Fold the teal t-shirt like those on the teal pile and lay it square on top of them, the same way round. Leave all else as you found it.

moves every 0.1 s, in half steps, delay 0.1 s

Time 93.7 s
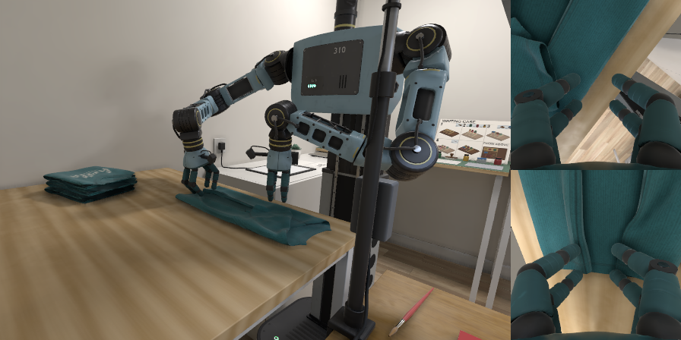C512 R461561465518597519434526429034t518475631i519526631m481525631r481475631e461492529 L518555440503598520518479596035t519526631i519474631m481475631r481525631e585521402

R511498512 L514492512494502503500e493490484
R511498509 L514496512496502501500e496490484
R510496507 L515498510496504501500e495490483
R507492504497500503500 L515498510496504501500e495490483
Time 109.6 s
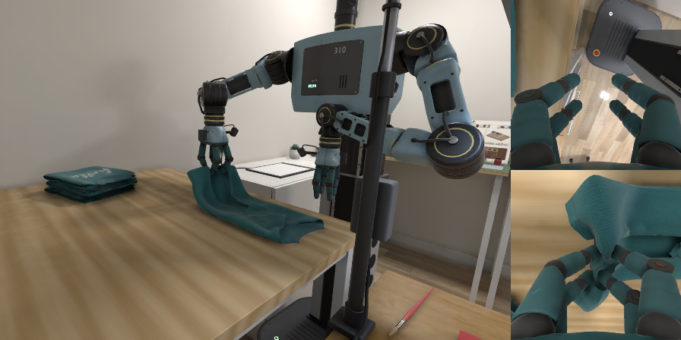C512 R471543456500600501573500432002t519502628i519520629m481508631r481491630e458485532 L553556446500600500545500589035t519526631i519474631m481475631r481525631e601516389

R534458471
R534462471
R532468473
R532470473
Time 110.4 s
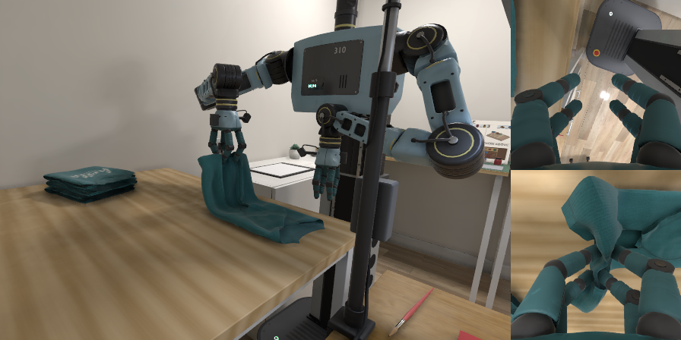C512 R481532446500600501573501432002t519502628i519520629m481508631r481491630e457487517 L553556446500600500545500589035t519526631i519474631m481475631r481525631e601516389

R535478470
R536480469
R536482469e499488452
R536486469e497480453
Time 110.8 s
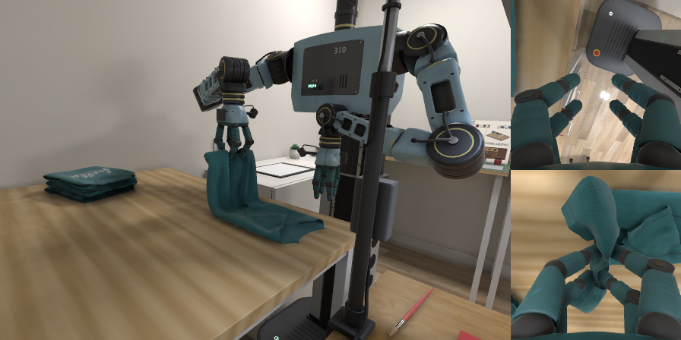C512 R485529442500600501573501432002t519502628i519520629m481508631r481491630e457488512 L553556446500600500545500589035t519526631i519474631m481475631r481525631e601516389

R535488470e497480456
R526492478
hold
L501500501
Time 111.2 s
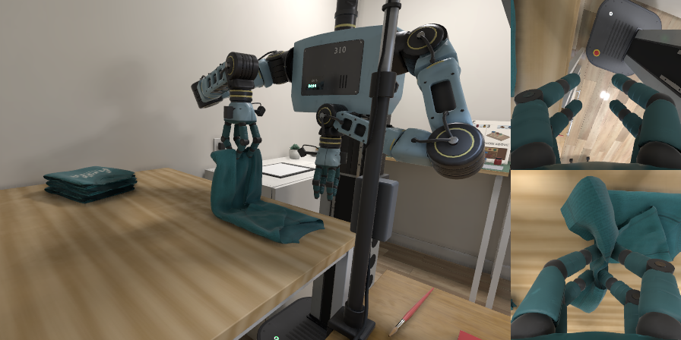C512 R490527437500600501573501432002t519502628i519520629m481508631r481491630e457485504 L553556446500600500545500589035t519526631i519474631m481475631r481525631e601516389

hold
hold
hold
R512500492
R519504482500500503500
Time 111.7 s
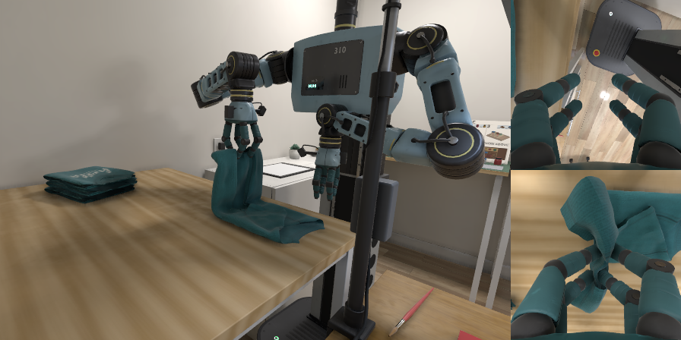C512 R490527437500600501573500432002t519502628i519520629m481508631r481491630e457485504 L553556446500600500545500589035t519526631i519474631m481475631r481525631e601516389

R526506475
R528508474501500504500e509492456
R529508473503500506500e507486455
R529510473e509484454
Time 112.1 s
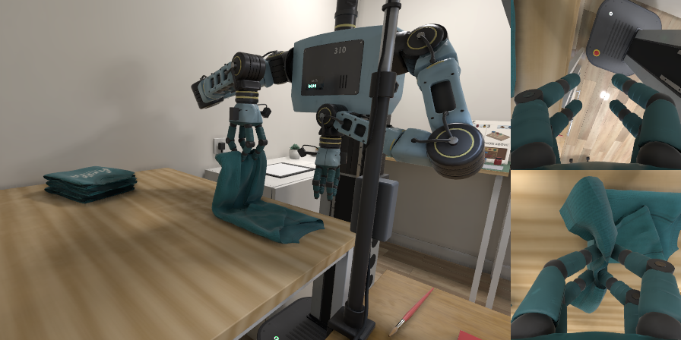C512 R494528433498600501573502432002t519502628i519520629m481508631r481491630e459486499 L553556446500600500545500589035t519526631i519474631m481475631r481525631e601516389

R528512474504500504500
R528512474504500504500
R529514476504500504500
R529514476504500504500
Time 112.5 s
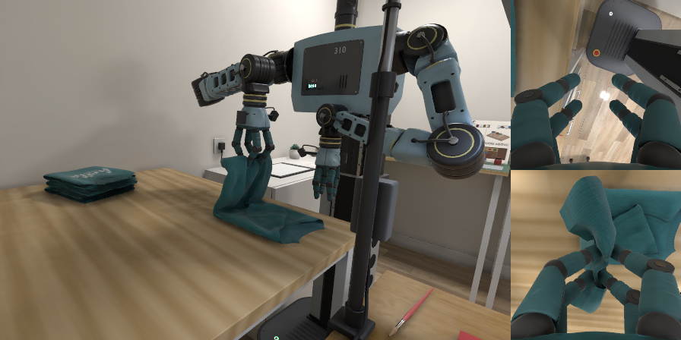C512 R498530429496600504573506432002t519502628i519520629m481508631r481491630e460484492 L553556446500600500545500589035t519526631i519474631m481475631r481525631e601516389

R528514477504500504500e520498457
R528516477504500507500e517492460
R526516475504500507500e517482457
R526520475504500507500e520486457
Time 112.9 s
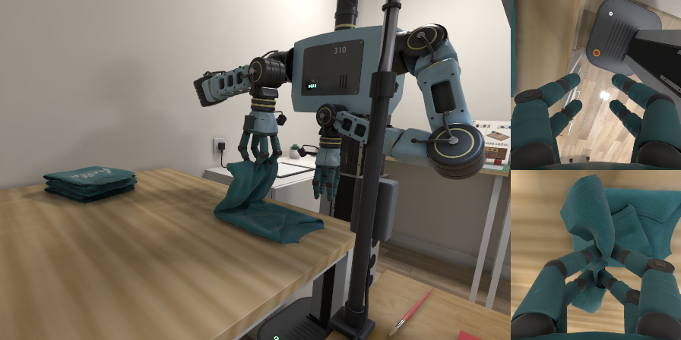C512 R503533424492599507573510432002t519502628i519520629m481508631r481491630e464483484 L553556446500600500545500589035t519526631i519474631m481475631r481525631e601516389

R526522475505500506500
R528524477505500506500
R528526477505500506500
R528528477505500506500
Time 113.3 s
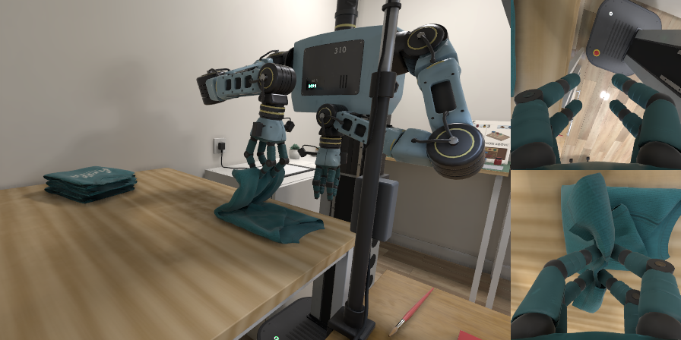C512 R507537420489599510572515433002t519502628i519520629m481508631r481491630e468483477 L553556446500600500545500589035t519526631i519474631m481475631r481525631e601516389

R528530477504500507500
R526530478505500509500
R525530480505500509500
R523530481507500507500
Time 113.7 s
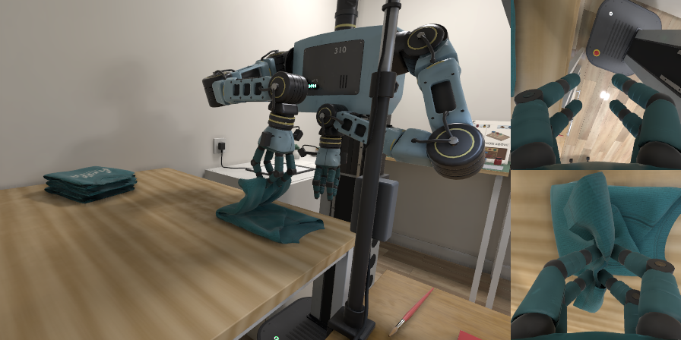C512 R510541417485598513572520433002t519501628i519520629m481508631r481491630e472484472 L553556446500600500545500589035t519526631i519474631m481475631r481525631e601516389

R522528482505500506500
R520528484504500507500
R518526484504500507500
R519526485504500507500
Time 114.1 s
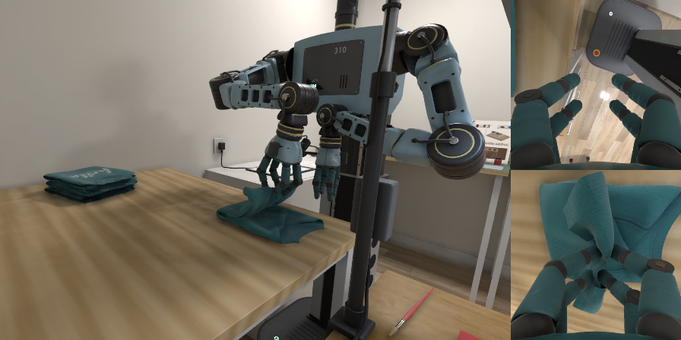C512 R513546414482597517571525434002t519501628i519519629m481508631r481491630e478486467 L553556446500600500545500589035t519526631i519474631m481475631r481525631e601516389

R517524486507500507500
R516522488505500506500
R513522488505498506500
R515522489504498507500
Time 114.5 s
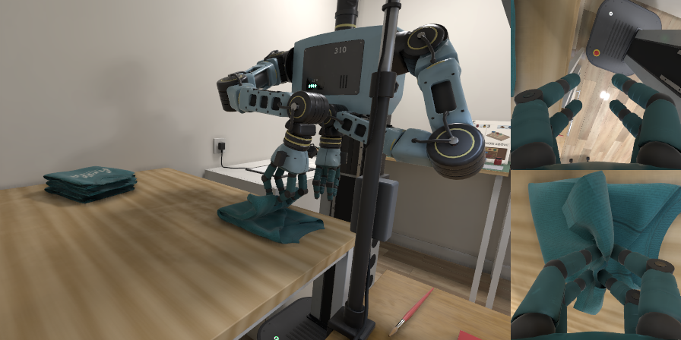C512 R516550412478596520570530435002t519501628i519519629m481508631r481491630e484487463 L553556446500600500545500589035t519526631i519474631m481475631r481525631e601516389

R513522491504500507500
R513522491504500507500
R512522492505500506500
R510520493505500506500
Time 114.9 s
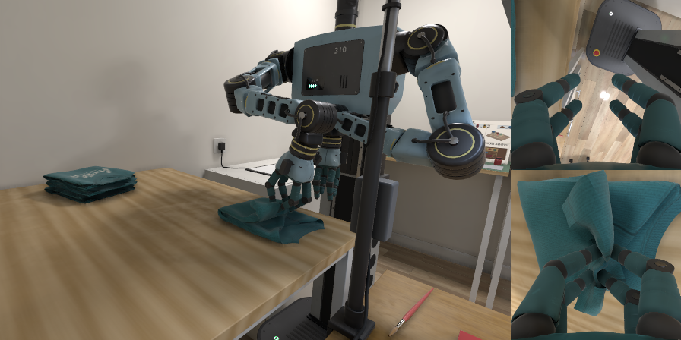C512 R518554409475594523569535436002t519501628i519519629m481508631r481491631e491488460 L553556446500600500545500589035t519526631i519474631m481475631r481525631e601516389

R507512496
R504506499
hold
hold
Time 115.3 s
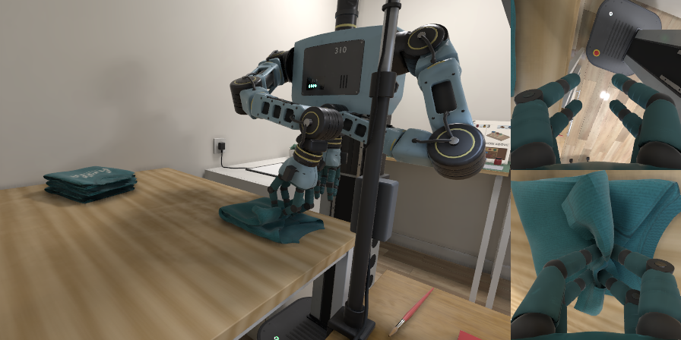C512 R519556409473593525568537437002t519501628i519519629m481508631r481491631e494488459 L553556446500600500545500589035t519526631i519474631m481475631r481525631e601516389

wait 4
R498500504
R498500504501500501500
hold
hold
hold
